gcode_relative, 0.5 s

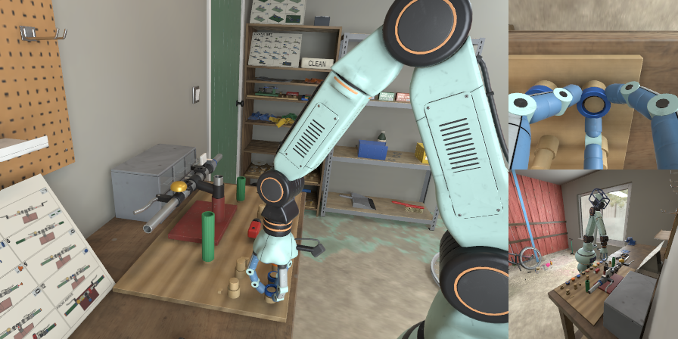R 309 -98 920, 1 0 -100, 48 88 0, 26, tips 0 -21 146, 19 11 146, -18 10 147. Base. Camera 251 492 1410, 17 -93 -34, -98 -20 5

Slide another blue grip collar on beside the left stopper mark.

G91 G1 X53.6 Y11.8 Z56.1 A-12.4 B14.7 C7.5 S11.6
